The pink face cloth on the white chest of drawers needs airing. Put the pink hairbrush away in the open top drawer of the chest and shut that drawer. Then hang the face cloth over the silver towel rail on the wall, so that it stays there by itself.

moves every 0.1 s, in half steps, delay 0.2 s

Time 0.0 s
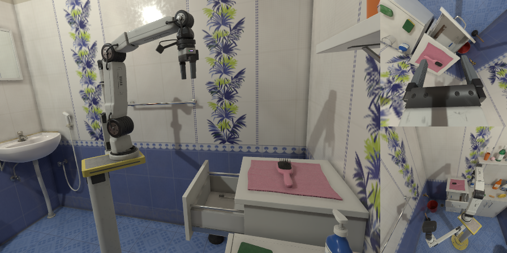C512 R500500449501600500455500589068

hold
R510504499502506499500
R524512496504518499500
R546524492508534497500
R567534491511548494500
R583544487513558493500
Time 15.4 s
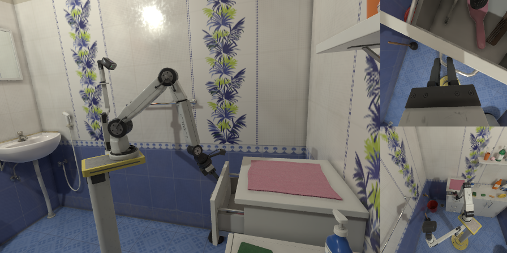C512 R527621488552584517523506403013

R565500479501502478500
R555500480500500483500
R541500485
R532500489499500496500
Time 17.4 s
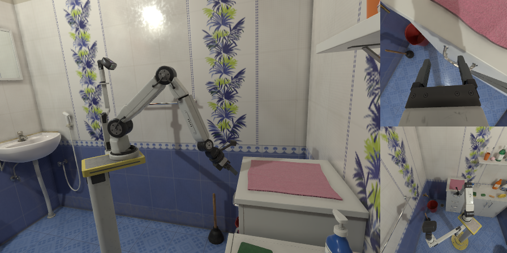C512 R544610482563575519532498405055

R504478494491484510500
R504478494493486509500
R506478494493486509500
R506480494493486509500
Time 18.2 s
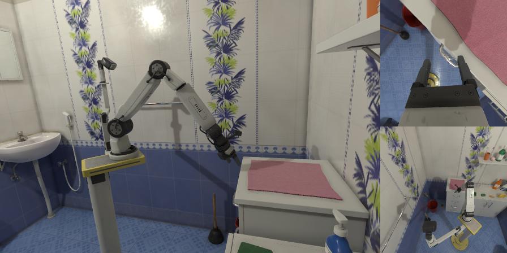C512 R546599479546586521554492417055

R514484486490482512500
R522484484488480513500
R538484476483472519500
R552482469478464523500
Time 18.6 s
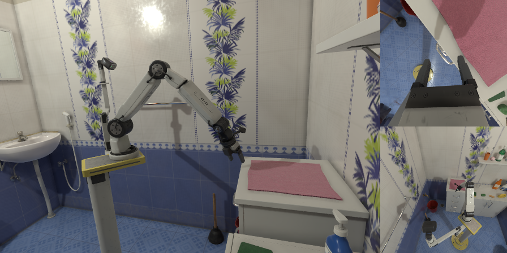C512 R550595476536591520566490425055

R557488463476462523500
R557492465478466523500
R556496467481468519500
R551496471483470517500
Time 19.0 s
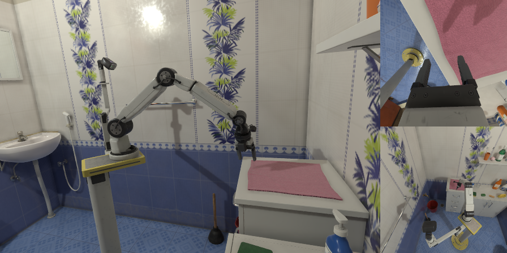C512 R559592471519597513582492443055

R546494473486474515500
R535494479490482512500
R522498486492488507500
R511500494
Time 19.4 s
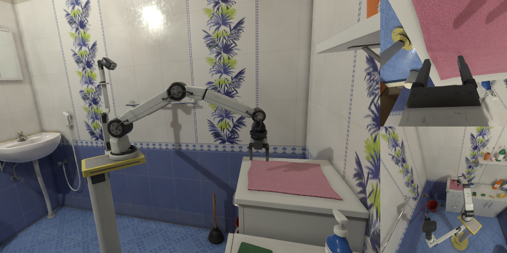C512 R571591463502600503593499464055

R504500499498498501500
hold
hold
R500518500
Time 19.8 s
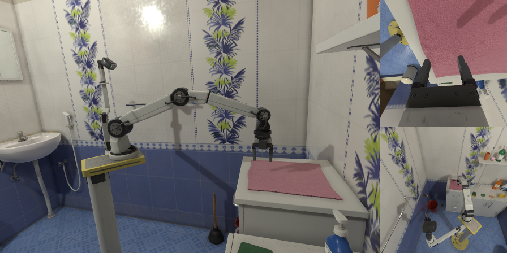C512 R573591462500600500595500468055

R500538500
R500554500
R500556500
R502544499
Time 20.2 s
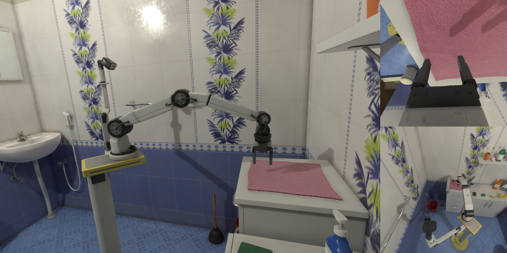C512 R573594462500600500595500468055

R500532500
R500522500
R500518500500500500491
R500510500
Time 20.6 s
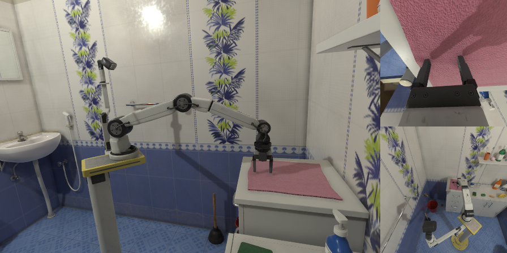C512 R573605462500600500595500468055

R498504501500500500490
R496502501
hold
R496502501500500500490
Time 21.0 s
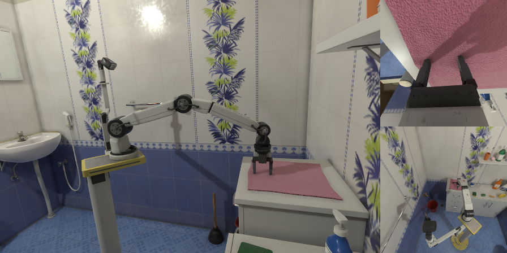C512 R573606462500600500595500468055

R496502501500500500490
R496502501500500500490
R498502501500500500490
R498502501501500502490
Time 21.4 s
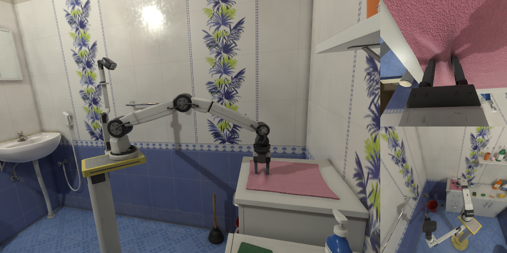C512 R572606463500600500595500468033

R496502501501500502490
R498502501500500500490
R500502500500500500492
R500502500500500500493
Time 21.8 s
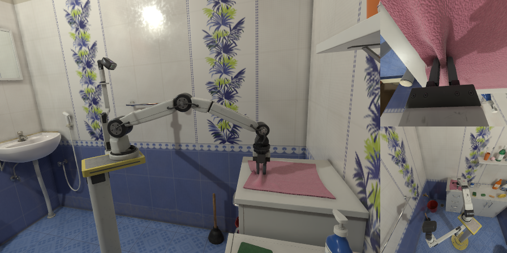C512 R571606463500600500595500468015

hold
hold
hold
hold
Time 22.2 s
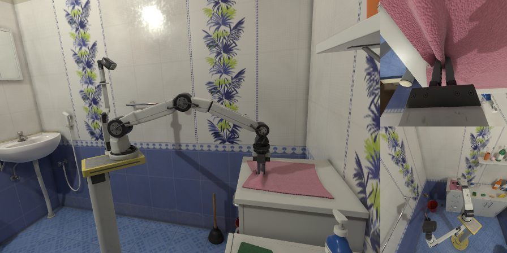C512 R571606463500600500595500468007

hold
hold
hold
hold
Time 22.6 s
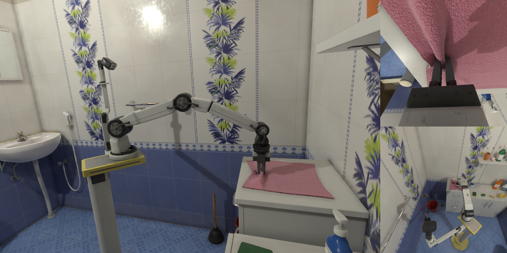C512 R571606463500600500595500468007

hold
hold
hold
hold
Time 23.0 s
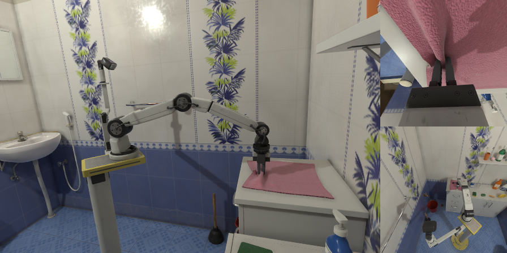C512 R571606463500600500595500468007

hold
hold
hold
hold
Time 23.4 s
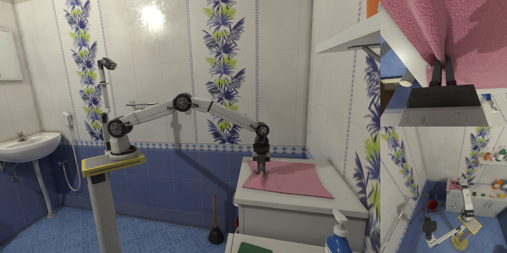C512 R571606463500600500595500468007

hold
hold
hold
hold
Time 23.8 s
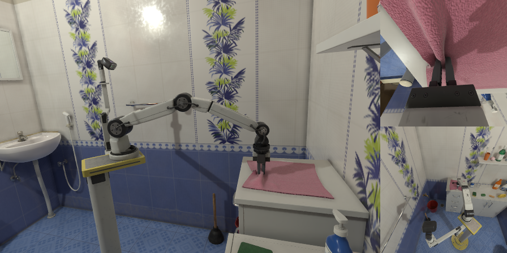C512 R571606463500600500595500468007

hold
hold
hold
hold
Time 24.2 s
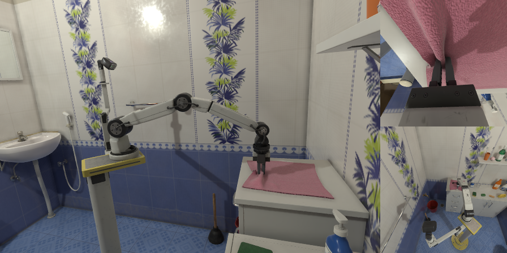C512 R571606463500600500595500468007

hold
hold
hold
hold
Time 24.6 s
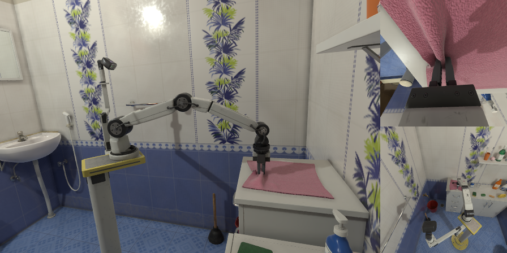C512 R571606463500600500595500468007

hold
hold
hold
hold
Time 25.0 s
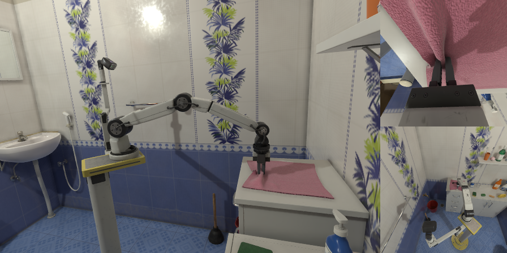C512 R571606463500600500595500468007

hold
hold
hold
hold
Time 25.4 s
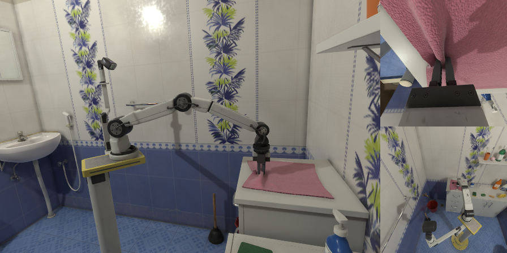C512 R571606463500600500595500468007

hold
hold
hold
hold
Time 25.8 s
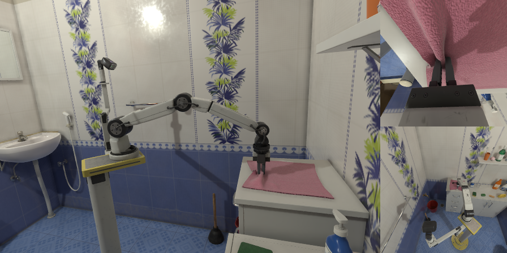C512 R571606463500600500595500468007

hold
hold
hold
hold
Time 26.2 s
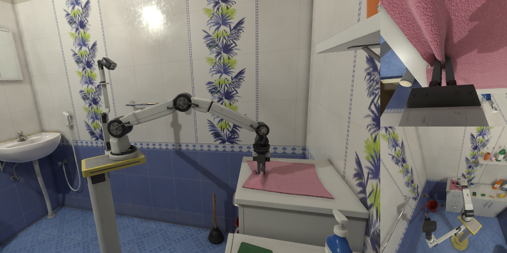C512 R571606463500600500595500468007

hold
hold
hold
hold
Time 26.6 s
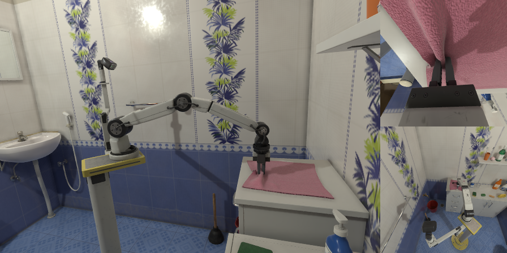C512 R571606463500600500595500468007

hold
R500486500499500498500
R500468500498500494500
R502446499497500491500
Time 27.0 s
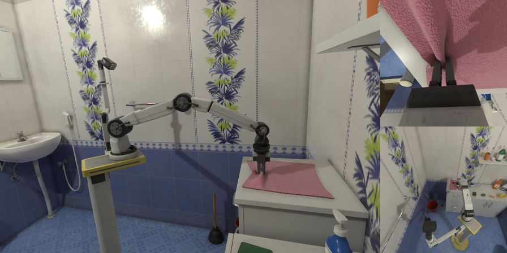C512 R571606463500600500595500468007

R504430499495500487500
R504414501495500485500
R501402504496498482500
R499398515495496480500
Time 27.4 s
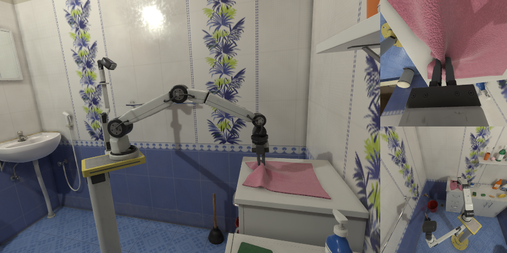C512 R572594463508600497594492468007

R497398527494494479500
R494396543494492477500
R492390554493490475500
R488388568494486472500
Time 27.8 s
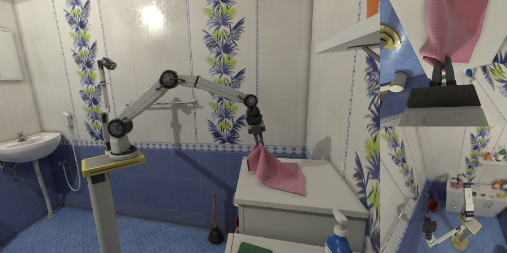C512 R571572467523597494593477472007

R485390577494484470500
R482392587494484470500
R478396593496482472500
R475402596497480473500
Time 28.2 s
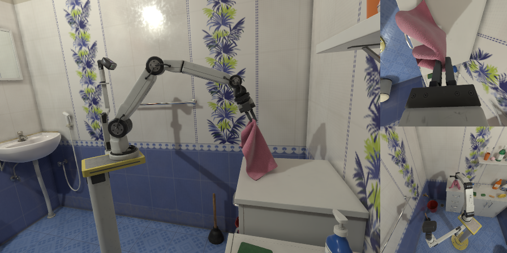C512 R569552479540591493589459481007

R472406599498478475500
R469410604500478477500
R468414607501478478490
R464418608501476478500
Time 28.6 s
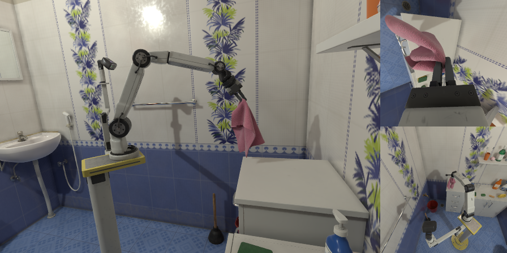C512 R563528502560580498580440496006

R461420612503474480500
R459424612503474480500
R458426613503474480500
R454430616504474482500
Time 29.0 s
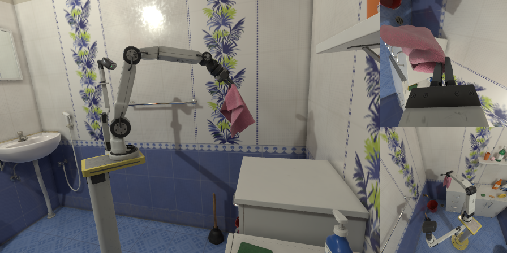C512 R556513523570571509571429507005

R451432617505474483500
R446438617505472483500
R442442616507472483500
R438446618508472482500
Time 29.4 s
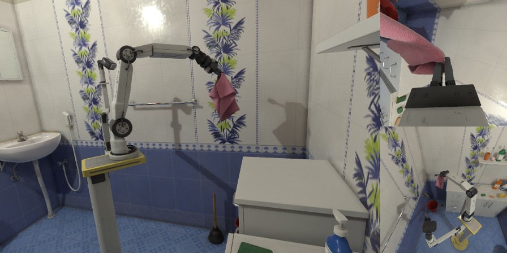C512 R545496550576559527557420518005

R434450617509472484500
R429452617507470485500
R427456617508470487500
R425462616510472486500
